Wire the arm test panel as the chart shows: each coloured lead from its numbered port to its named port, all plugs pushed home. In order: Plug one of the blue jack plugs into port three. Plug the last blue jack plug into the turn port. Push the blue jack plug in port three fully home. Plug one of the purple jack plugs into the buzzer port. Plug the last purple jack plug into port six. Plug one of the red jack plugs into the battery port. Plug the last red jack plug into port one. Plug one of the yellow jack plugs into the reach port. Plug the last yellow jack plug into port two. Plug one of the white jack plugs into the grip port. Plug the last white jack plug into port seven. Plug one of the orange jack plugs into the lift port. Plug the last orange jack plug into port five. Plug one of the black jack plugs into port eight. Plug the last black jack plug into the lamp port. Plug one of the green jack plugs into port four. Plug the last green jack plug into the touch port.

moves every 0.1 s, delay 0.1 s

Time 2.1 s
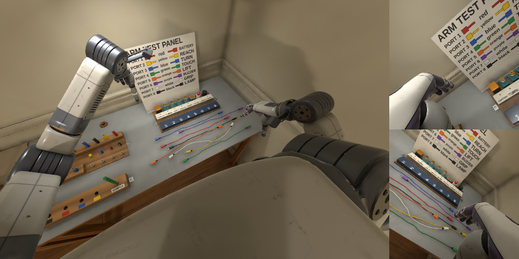C558 R565621332500600500452500588096t515488623i521606624m504606625r487607622l472604602e614608248 L438599358500600500548500412096t515512623i521394624m504394625r487393622l472396602e410587272

hold
B500495505
B500482518
B500466535
B499454546
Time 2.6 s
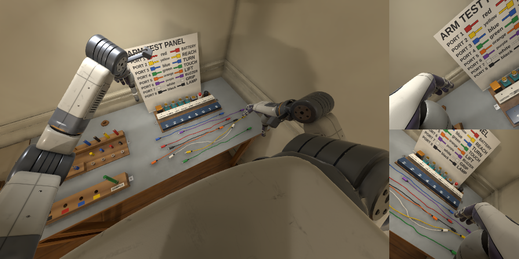C558 R565620333501600500452500588096t515488623i521606624m504606625r487607622l472604602e615608249 L438599358501600500548500412096t515512623i521394624m504394625r487393622l472396602e411587273

B497450549
B496457542
B497472528
B498488513
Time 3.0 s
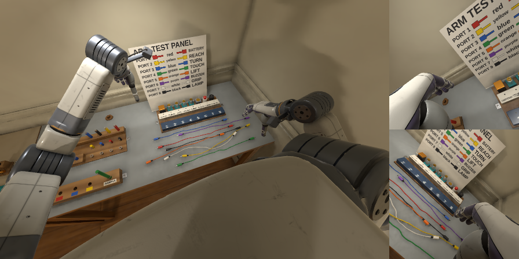C558 R564621332500600500452500587096t515488623i521606624m504606625r487607622l472604602e611608247 L437599357499600500548500412096t515512623i521394624m504394625r487393622l472396602e407587271

hold
hold
hold
hold
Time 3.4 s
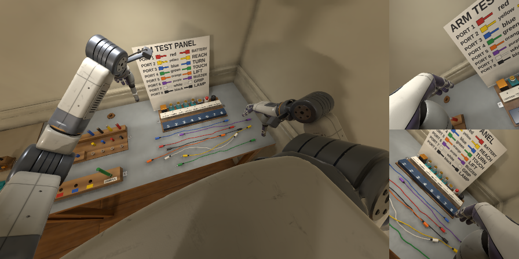C558 R565620332501600500452500588096t515488623i521606624m504606625r487607622l472604602e615608248 L438599358500600500548500412096t515512623i521394624m504394625r487393622l472396602e411587273

hold
hold
hold
hold
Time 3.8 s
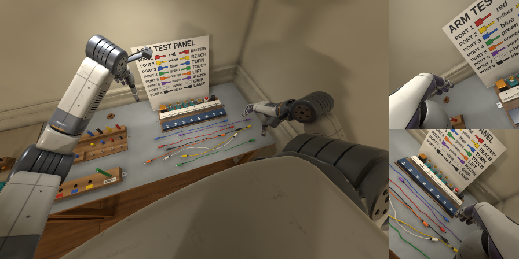C558 R565621332500600500452500587096t515488623i521606624m504606625r487607622l472604602e614608248 L438599358500600500548500412096t515512623i521394624m504394625r487393622l472396602e410587272

hold
hold
hold
Ri499500500m500492500r500498500
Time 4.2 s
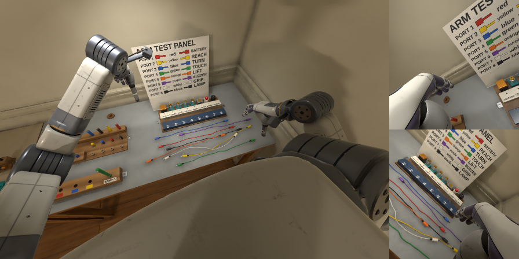C558 R564621332500600500452500588096t515488623i521606624m504606625r487607622l472604602e614608248 L437599358500600500548500412096t515512623i521394624m504394625r487393622l472396602e409587272

Ri497500500m500470494r500475500l501490505
Ri495500500m501448474r501445484l504460505
Ri495500500m502450454r502442458l507438483
Rm502472458r502464448l506450456
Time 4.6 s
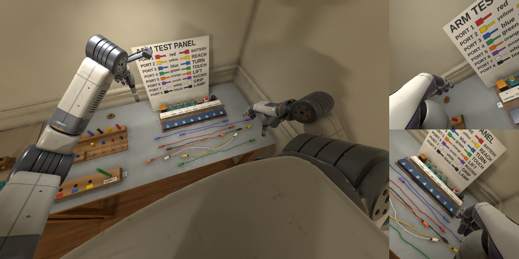C558 R565621332500600500452500588076t515488623i516605624m505552598r488551603l476560605e614608248 L438599358500600500548500412096t515512623i521394624m504394625r487393622l472396602e410587272

Rr501489464l503478457
Rl500499478
Rr500501496l500501494
Rl501500498
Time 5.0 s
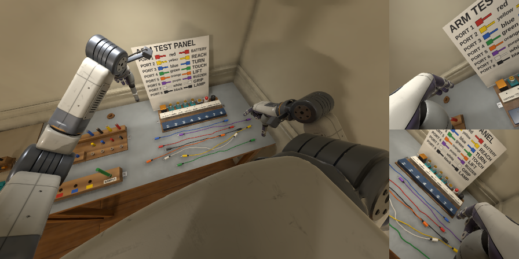C558 R565621332500600500452500588072t515488623i515605624m506544575r490541566l479538562e614608248 L438599358500600500548500412096t515512623i521394624m504394625r487393622l472396602e410587272

Rl501500498
hold
Rl500500498
hold
Rl500500499
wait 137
R499503504502496501500t500505502i500490502
R498506509503491502500t500512501i500483498
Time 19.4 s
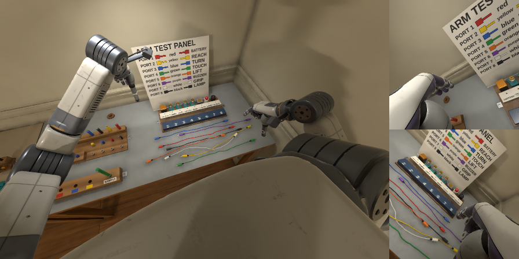C558 R564621333500600501450499587069t515489623i515603624m506544575r490541566l479539560e614608248 L438599358500600500548500412096t515512623i521394624m504394625r487393622l472396602e410587272

R497511515505486503500t500512501i500485496
R496514521508483504500t500511498i500487487
R495518527509482504500t500510493i501488485
R495521530510482503500t500512486i501489489
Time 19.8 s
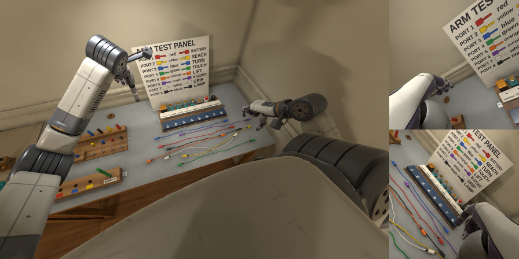C558 R563626341494599509433489574041t515505622i515580612m506543575r490541566l479539560e613609250 L438599358500600500548500412096t515512623i521394624m504394625r487393622l472396602e410587272

R494523532511482503500t500511485i501490495
R494524532512482502500t501511489i501494499
R494524531512482501500t501511495i501495500
R494524531513483500500t501510498i500495500
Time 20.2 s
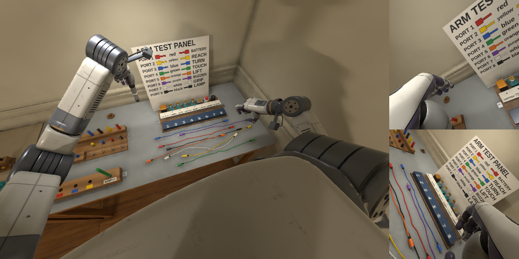C558 R560635354487597521418478552022t516520607i517570608m506543575r490541566l479539560e613611258 L438599358500600500548500412096t515512623i521394624m504394625r487393622l472396602e410587272

R494524532514483500500t500505499i500498499
R494525531514484499500t500506498i501491496m500500498r500500498l500501498
R494526530514484498500t501500500i500498500m500500499r500499500l500500499
R493527529515485497500t501501501m500500501
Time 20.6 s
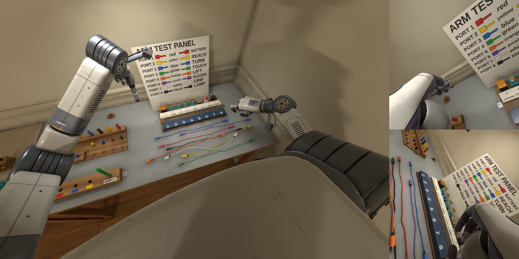C558 R557645367481592535408471527011t517528605i518563606m506543573r490540565l478539559e609614268 L438599358500600500548500412096t515512623i521394624m504394625r487393622l472396602e410587272

R494527528515485496500t500502499i500497500m500500501r501500500l501500500
R494528527515485495500t501511496i502489495m500500497r500500497l501501498
R495530525515485494500t500500501i500501501m499500500r500501500l501500500
R495532523515486493500t500497502m500500501r500500501l500500501
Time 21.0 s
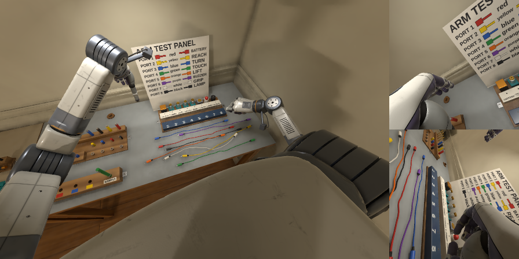C558 R554656378478584549404473502003t518533604i519558605m506543572r490540564l479539558e603618278 L438599358500600500548500412096t515512623i521394624m504394625r487393622l472396602e410587272

R496534522514487491500
R495534520514487490500
R495535518514487490500
R496535515513488490500
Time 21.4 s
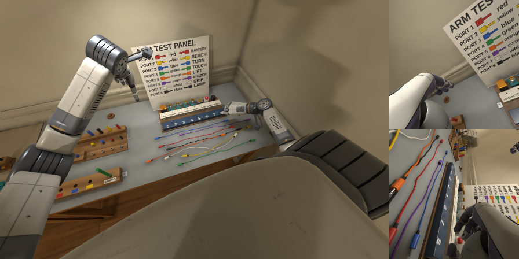C558 R552670387477576561403487480011t517528606i518565608m506543574r490540566l479539559e595621287 L438599358500600500548500412096t515512623i521394624m504394625r487393622l472396602e410587272

R497532512511490490500
R498528509508492492500
R499522505505495495500
R500516502
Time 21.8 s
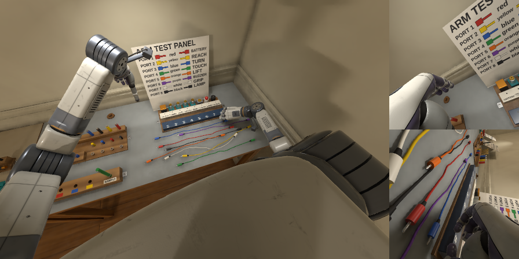C558 R551681391477571567405499468011t517528606i518565608m506543574r490540566l479539559e589622292 L438599358500600500548500412096t515512623i521394624m504394625r487393622l472396602e410587272

R500508501
hold
R500500500
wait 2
R501503499t500505500i500495500
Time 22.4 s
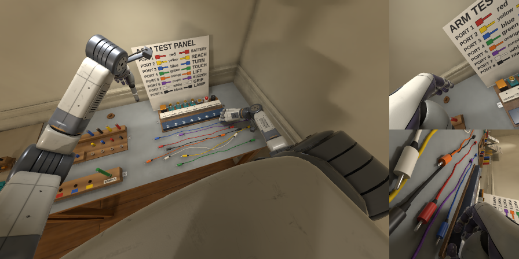C558 R551683391477570567405500468011t517528606i518565608m506543574r490540566l479539559e588623293 L438599358500600500548500412096t515512623i521394624m504394625r487393622l472396602e410587272

R502507499
R501510499i501495500
R500509500t500502500
R500506498i500498500
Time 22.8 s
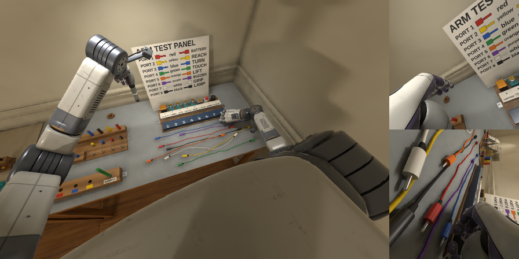C558 R551686391477570567405500468004t517533607i518560608m506543574r490540566l479539559e586623293 L438599358500600500548500412096t515512623i521394624m504394625r487393622l472396602e410587272

R501503497t500502500
R502501495t500500499i500497499
R503500493t501503497i501495497m500500498r500500498l500500498
R504500490t500500499i500499499m499500500r499500500l501500500
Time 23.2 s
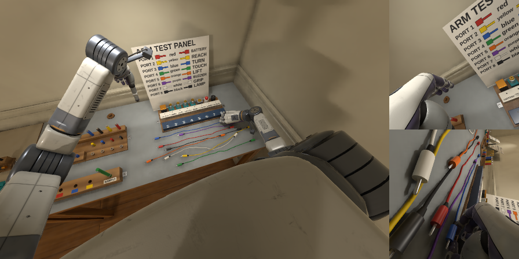C558 R552687389477570567405500468001t517535606i518557608m506543574r490540566l479539559e587623292 L438599358500600500548500412096t515512623i521394624m504394625r487393622l472396602e410587272

R504500488t500501501i500502501m500500501r500500501l500500501
R504501485
R504500484t500500501
R504500486
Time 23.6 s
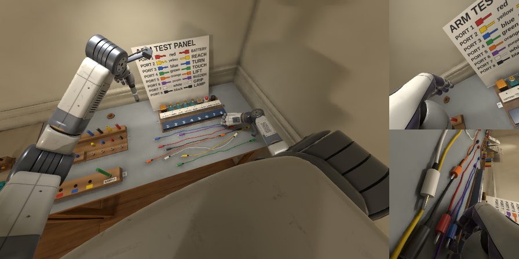C558 R554688384477571567405500468000t518536606i519558608m506543574r490540566l478539560e590624286 L438599358500600500548500412096t515512623i521394624m504394625r487393622l472396602e410587272

R504499489
R502496495
R500492500
R499493503
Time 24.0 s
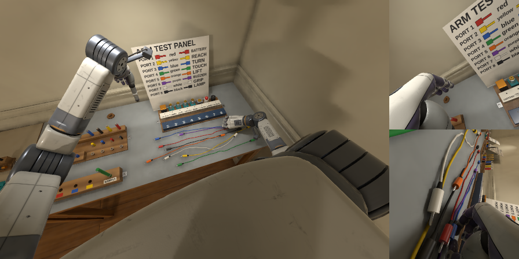C558 R555686381477570567405500468000t518536606i519558608m506543574r490540566l478539560e592624283 L438599358500600500548500412096t515512623i521394624m504394625r487393622l472396602e410587272

hold
hold
hold
Rt500493500i499507500
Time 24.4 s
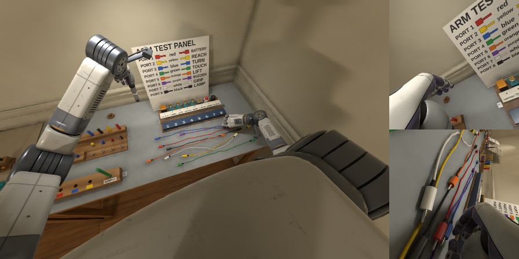C558 R555685381477571567405500468000t518536606i519558608m506543574r490540566l478539560e592624283 L438599358500600500548500412096t515512623i521394624m504394625r487393622l472396602e410587272

hold
hold
hold
hold
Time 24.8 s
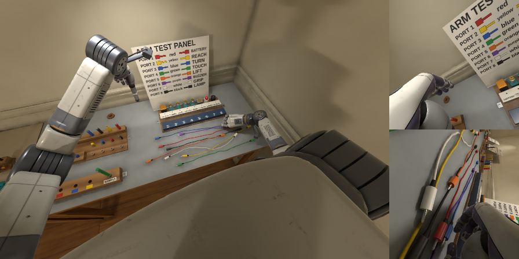C558 R555685381477571567405500468010t518529606i518565608m506543574r490540566l478539560e592624283 L438599358500600500548500412096t515512623i521394624m504394625r487393622l472396602e410587272

hold
R500498500
R500493500
R500486500
R501477500
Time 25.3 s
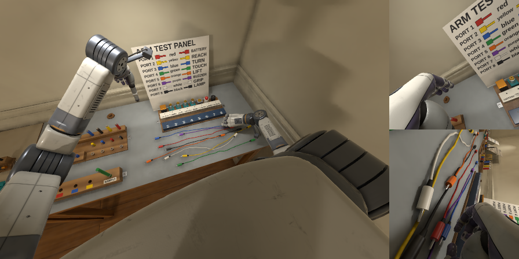C558 R554683381477571567405500468011t518529606i518565608m506543574r490540566l478539560e593623283 L438599358500600500548500412096t515512623i521394624m504394625r487393622l472396602e410587272

R500470499
R500466500
R500468500
R500473500
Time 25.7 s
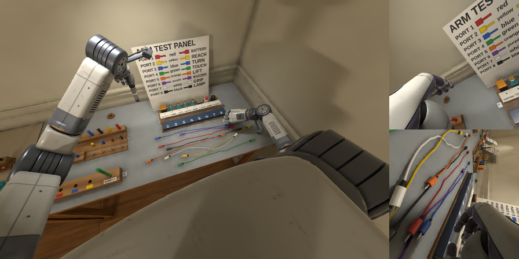C558 R554670381477571567405500468011t518529606i518565608m506543574r490540566l478539560e598620281 L438599358500600500548500412096t515512623i521394624m504394625r487393622l472396602e410587272

R500481500
R500490500
hold
hold
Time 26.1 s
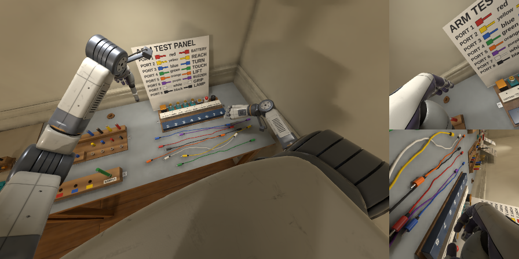C558 R555665381477571567405500468011t518529606i518565608m506543574r490540566l478539560e600619281 L438599358500600500548500412096t515512623i521394624m504394625r487393622l472396602e410587272

hold
R501500500
R504500499500501500500 B500501502
R507500499 B501501505
R510500498500502500500 B501502507
R513500498500502500500 B500503509
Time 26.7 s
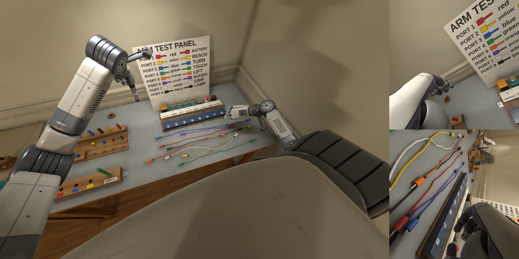C558 R556665381478570567405500469011t518529606i518565608m506543574r490540566l478539560e601619280 L437599358500600500548500412096t515512623i521394624m504394625r487393622l472396602e409587272

R517500496500503500500 B500503511
R520500495500503500500 B501504514
R523500494500503500500 B501504516
R524500494500503500500 B501505517
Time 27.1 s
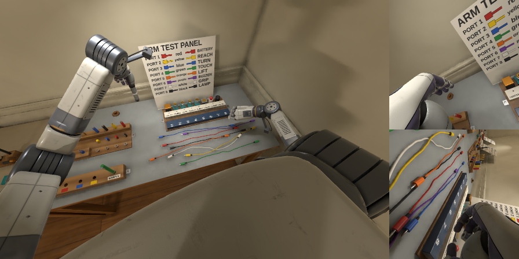C558 R563665380480570568404500473011t518529606i518565608m506543574r490540566l478539560e602618277 L437599358500600500548500412096t515512623i521394624m504394625r487393622l472396602e409587272

R527500493500504500500 B501505519
R530500492500505500500 B502506520
R531500490500505500500 B502506521
R532500489500505499500 B501506522
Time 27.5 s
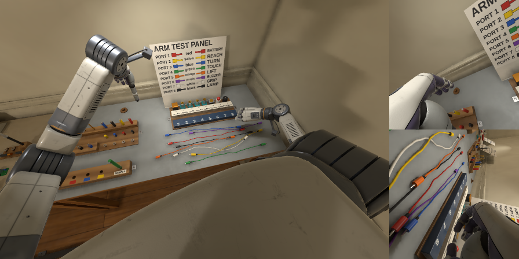C558 R575665377484570569402500478011t518529606i518565608m506543574r490540566l478539560e605617272 L437599358500600500548500412096t515512623i521394624m504394625r487393622l472396602e409587271

R532500488500505499500 B501506523
R534500487500505500500 B502506524
R535500487500505500500 B503506525
R534501487500505500500 B503506524
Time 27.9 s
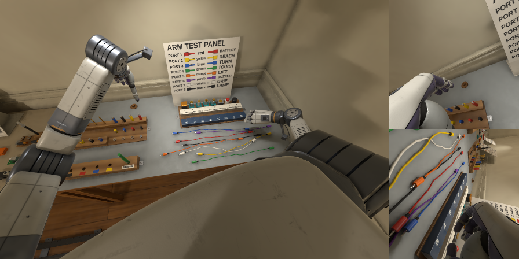C558 R586665373489570570401500484011t518529606i518565608m506543574r490540566l478539560e608615268 L437599358500600500548500412096t515512623i521394624m504394625r487393622l472396602e409587272

R533501486500505500500 B502507524
R532500484500505500500 B502507523
R532499483500505500500e507493486 B503506523
R531500484500505500500 B503505522
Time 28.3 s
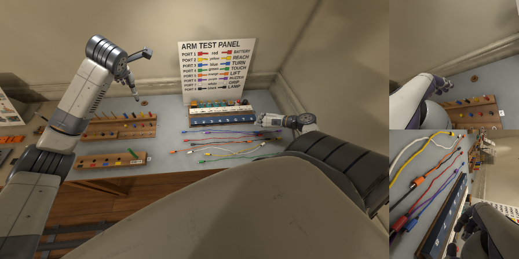C558 R602665367494570571400500491011t518529606i518565608m506543574r490540566l478539560e610613262 L438599358500600500548500412096t515512623i521394624m504394625r487393622l472396602e409587272

R529501486500505500500 B502505521
R528501485500505500500 B502505520
R525499485500504500500 B502505519
R522499486500504500500 B502505517
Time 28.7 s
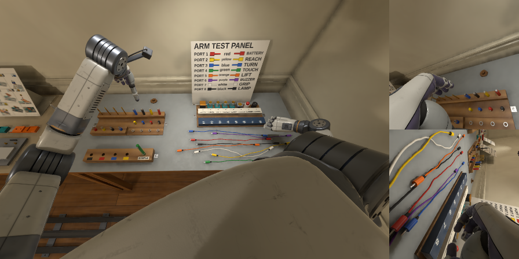C558 R613665361498570571400500498011t518529606i518565608m506543574r490540566l478539560e611611256 L438599358500600500548500412096t515512623i521394624m504394625r487393622l472396602e409587271

R519500487500503499500 B503504515
R517501489499503499500 B502503513
R515501492499502500500 B501503511
R513500492500502500500 B501502509
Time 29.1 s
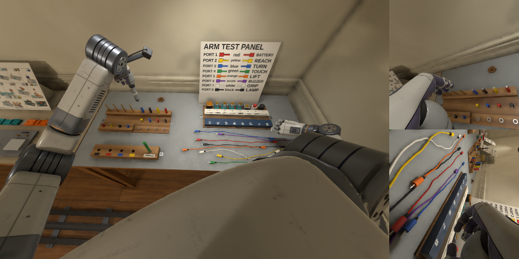C558 R621665356502571571400500502011t518529606i518565608m506543574r490540566l478539560e612610253 L438599358500600500548500412096t515512623i521394624m504394625r487393622l472396602e409587272

R509500493 B501501507
R506500496500501500500 B501501505
R503501498
hold
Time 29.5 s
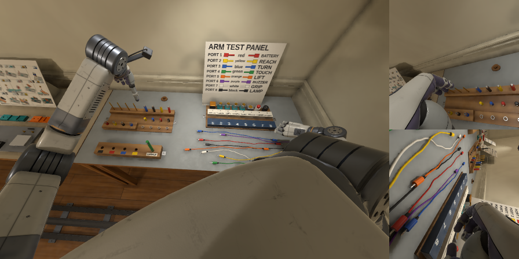C558 R624665354503571571400500504011t518529606i518565608m506543574r490540566l478539560e613610253 L438599358500600500548500412096t515512623i521394624m504394625r487393622l472396602e409587272

hold
hold
R499499500496496497500
R497497500492491494500
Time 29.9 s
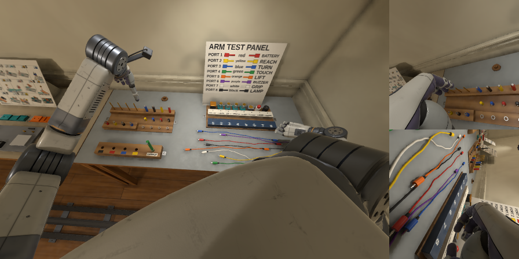C558 R625665354503571571400500504011t518529606i518565608m506543574r490540566l478539560e613610253 L437599358500600500548500412096t515512623i521394624m504394625r487393622l472396602e409587272

R495495501487486490500
R494496500484483487500
R491496499481480485500
R488497499481479485500
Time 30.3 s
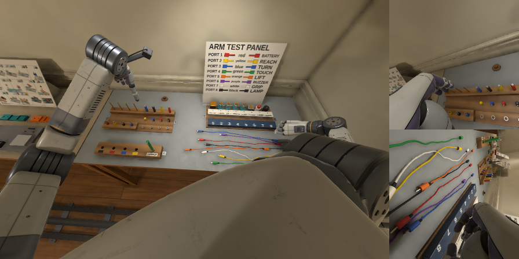C558 R622664353502582557403514482011t518529606i518565608m506543574r490540566l478539560e621600261 L438599358500600500548500412096t515512623i521394624m504394625r487393622l472396602e410587272

R487499499481479485500
R487503500481479485500
R488506500480479485500
R489508500481480485500
